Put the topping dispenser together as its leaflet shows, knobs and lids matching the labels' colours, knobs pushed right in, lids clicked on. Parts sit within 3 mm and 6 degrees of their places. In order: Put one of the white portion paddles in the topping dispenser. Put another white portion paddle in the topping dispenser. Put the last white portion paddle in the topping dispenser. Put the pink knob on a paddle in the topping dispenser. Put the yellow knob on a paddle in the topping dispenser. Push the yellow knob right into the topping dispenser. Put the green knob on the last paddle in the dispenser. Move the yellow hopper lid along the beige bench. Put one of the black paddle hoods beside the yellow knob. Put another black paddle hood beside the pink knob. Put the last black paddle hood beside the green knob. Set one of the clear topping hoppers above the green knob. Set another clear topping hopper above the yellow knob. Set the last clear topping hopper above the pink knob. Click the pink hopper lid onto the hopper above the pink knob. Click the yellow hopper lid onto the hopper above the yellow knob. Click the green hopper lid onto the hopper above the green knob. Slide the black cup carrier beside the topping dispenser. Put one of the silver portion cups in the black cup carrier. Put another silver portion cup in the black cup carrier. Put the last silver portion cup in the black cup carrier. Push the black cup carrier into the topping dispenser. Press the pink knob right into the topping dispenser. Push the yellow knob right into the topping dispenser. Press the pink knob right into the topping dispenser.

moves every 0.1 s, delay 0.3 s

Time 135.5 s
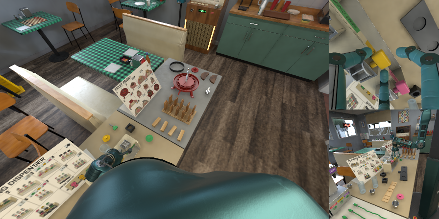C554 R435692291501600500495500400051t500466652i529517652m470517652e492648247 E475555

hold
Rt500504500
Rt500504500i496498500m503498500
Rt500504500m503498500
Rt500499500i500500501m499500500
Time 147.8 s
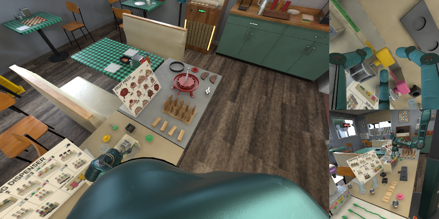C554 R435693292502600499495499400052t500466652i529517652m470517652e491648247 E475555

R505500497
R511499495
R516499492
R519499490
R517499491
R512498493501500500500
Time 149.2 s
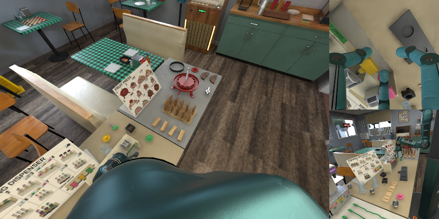C554 R444692286502600500495500400052t500466652i529517652m470517652e501647243 E475555

Rt500505500i496498500m503498500
Rt500505500i496498500m503498500
Rt500505500i496498500m503498500
Rt500505500i496498500m503498500
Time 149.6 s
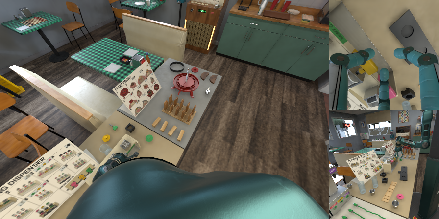C554 R444692286502600500495500400041t500472652i525515652m474515652e501647243 E475555

Rt500505500i496498500m503498500
Rt500505500i496498500m503498500
Rt500505500i496498500m503498500
Rt500505500i496498500m503498500
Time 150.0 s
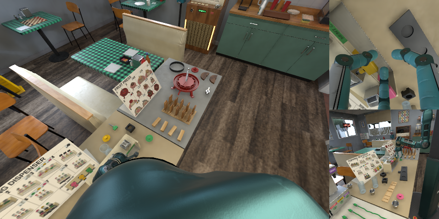C554 R444692286502600500495500400030t500479652i520512652m478513652e501647243 E475555

Rt500505500i496498500m503498500
Rt500505500i496498500m504498500
Rt500505500i496498500
Rt500505500i496498500m504498500
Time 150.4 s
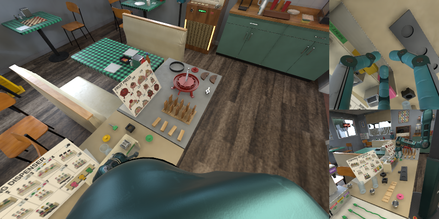C554 R444692286502600500495500400020t500485652i516509652m482511652e501647243 E475555

Rt500505500i496498500m504498500
Rt500505500i496498500m504498500
Rt500505500i496498500m504498500
Ri496498500m504498500
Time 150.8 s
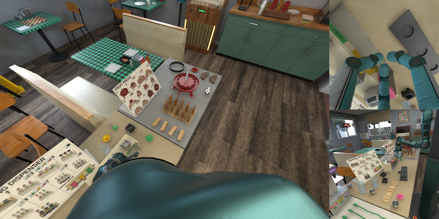C554 R444692286502600500495500400010t500491653i512507652m486508652e501647243 E475555

Ri496497500m504498500
Ri495497499m504498500
Ri495497499m504498500
Rm505497500
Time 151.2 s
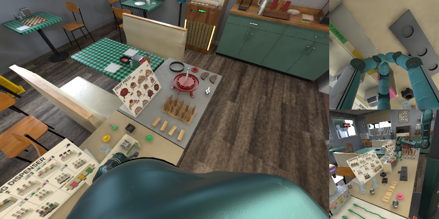C554 R444692286502600500495500400003t500494653i509505653m489506652e501647243 E475555

Rm505497500
Rt500508496i490494494m508495495
R497500501t500518489i478487484m521488484
R494500503t500526482i468482473m530483474
R492501504t500535472i460477457m539478459
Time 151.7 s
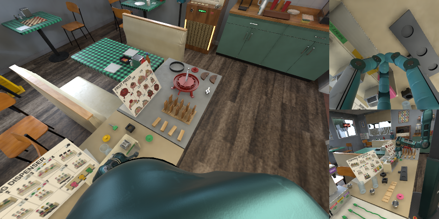C554 R444692286502600500495500400000t500493654i508505654m492505654e501647243 E475555

R493501504
R495500503
R496500502
R497500502
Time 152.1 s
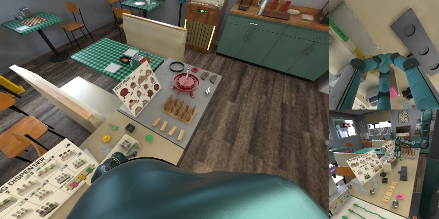C554 R442692287502600500495500400000t500495653i506503652m494503652e499647244 E475555

R497500502
R497500502t500532475i463478462m535480464
R497500502t500527481i468481471m530483473
Rt500522486i474485479m524486481
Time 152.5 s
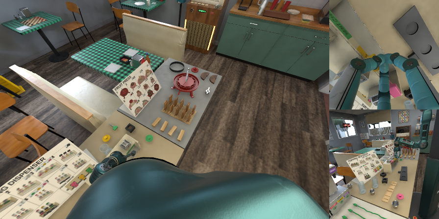C554 R440692289502600500495500400000t500495653i506503652m494503652e497648245 E475555

Rt500518490i479488485m519489486
Rt500518489
hold
R500500500i478487484
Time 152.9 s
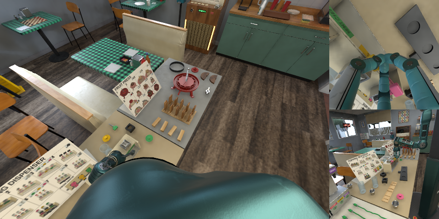C554 R439692289502600500495500400000t500495653i506503653m494503652e496648245 E475555

R499500501t500520488i476486482m522487484
R498500502t500523485i472484477m526485479
R497500502t500526482i469482473m529483475
R496500502t500529479i466480468m532481470
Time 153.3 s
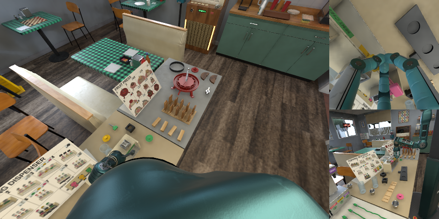C554 R439692289502600500495500400000t500494653i506503653m494504652e496648245 E475555

R495500503t500532476i463479463m535480465
R495500504t500534472i461477457m537479460
R495500504500500501500
Ri461477458
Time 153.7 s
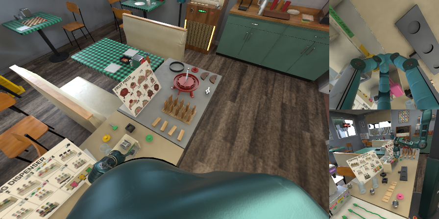C554 R439692290502600500495500400000t500495653i506503653m494503652e495648246 E475555

hold
hold
R494500504
R493500505
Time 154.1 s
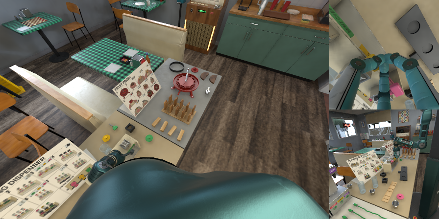C554 R438692290502600499495499400000t500495653i505503652m495503651e494648246 E475555

R492500505t500534473
R491500506
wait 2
R495500504
R498500501
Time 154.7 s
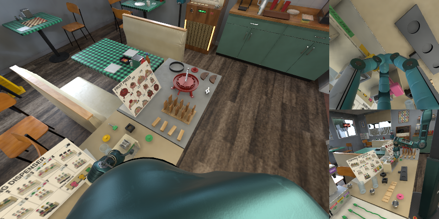C554 R438692290503600499495499400000t500495653i505503652m495503651e493648247 E475555

R503500499
R508500496i461478459m536479462
R510500495t500525482i469482472m529483474
R508500495t500510493i486492490m513492491
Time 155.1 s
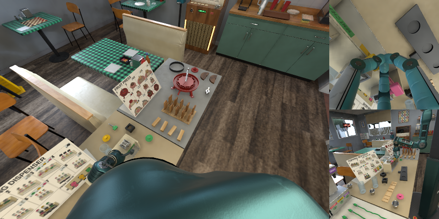C554 R439692290502600499495499400000t500495653i505503652m495503651e496648246 E475555

R505500497t500493499i505503499m495503500
R502500499t500497500i502501500m498501501
Rt500493500i506504500m494504501
R498501501t500496501i503502501m497502501
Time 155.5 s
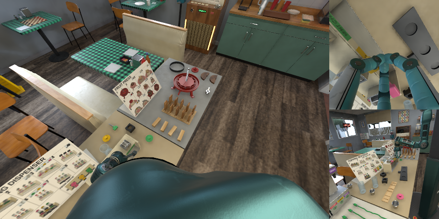C554 R442692288502600500495500400000t500494653i506503653m494503652e499647244 E475555

R497501501t500491500i508504500m492504500
R497501501t500498500i502501500m498501500
R497501501t500494500i506503500m494503500
R495501502t500498500i502501500m498501500
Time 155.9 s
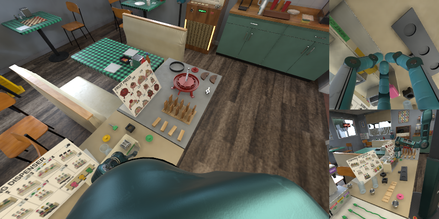C554 R443692288502600499495500400008t500487652i510506652m490506652e499647244 E475555

R493501504t500492500i507504500m493504500
R493500505t500489500i510506500m490506500
R490500507t500481500i514508500m482510500
R485500509t500491501i501501500m491505502
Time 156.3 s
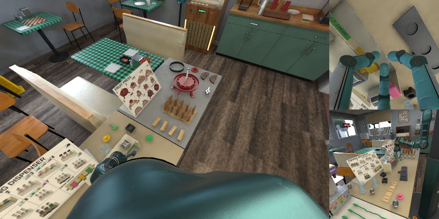C554 R441693288502600499495500400019t500482653i515509652m485509652e497648245 E475555

R483499510t500491501i502501500m486508503
R481498512t500495500i504502500m478512504
Rt500493500i507504500m473516505
Rm469518505
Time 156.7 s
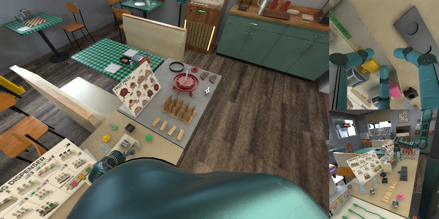C554 R438693290503600498495499400037t500468652i526515652m483510648e493648247 E475555

Rt500499500m466520506
Rt500502500m463521506
Rm461522505
R482498510m459524505
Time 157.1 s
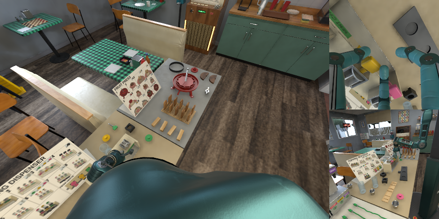C554 R438693290505600498497498400045t500462652i530517652m483510647e491648248 E475555

R485498508t500500501i501501500m456525504
R488498506t500499500m455526503
R491499503m454527502
R496500499m466520500
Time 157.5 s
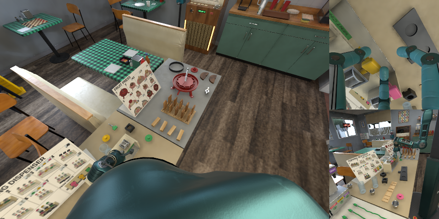C554 R438693290505600498497498400047t500464652i531518652m479512648e492648247 E475555

R507501493t500503499i497498499m499500499
R511499493t500515496i482490494m530483499
R511499495t500499500i501501500m505497501
R506500498t500496501m503498500
